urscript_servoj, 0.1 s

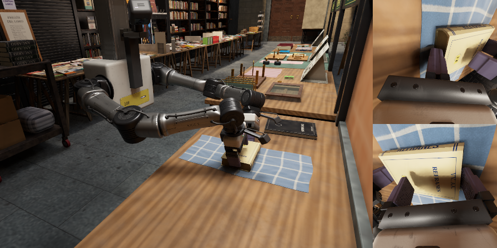R joints 83 20 -68 52 87 -87 25, 710 -153 46, 7 33 -94, 10 -94 -33, 94. L joints 79 8 -69 52 89 -69 40, 704 -21 25, 16 -55 -82, -2 -83 55, 0. Torso joints 155. Camera 949 -854 472, -50 77 -40, 85 53 -3
servoj([1.4426, 0.3554, -1.1880, 0.9023, 1.5246, -1.5229, 0.4292]) # right
rq_move(0) # right
servoj([1.3802, 0.1449, -1.2042, 0.9040, 1.5576, -1.2109, 0.6911]) # left
rq_move(255) # left
set_torso([0.155])

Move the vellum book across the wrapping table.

servoj([1.4392, 0.3490, -1.1831, 0.9046, 1.5300, -1.5118, 0.4351]) # right
rq_move(1) # right
servoj([1.3761, 0.1368, -1.1981, 0.9010, 1.5645, -1.2020, 0.6824]) # left
